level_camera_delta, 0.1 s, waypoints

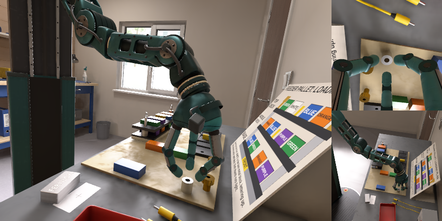R 68 177 331, 0 100 0, -75 0 66, 31, tips 0 -24 152, 20 12 152, -20 12 152. Base. Camera 235, 2 17 98, 99 -10 0

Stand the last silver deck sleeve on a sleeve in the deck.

R500514500499500500496t500500500i499499500m501499500 B500500500
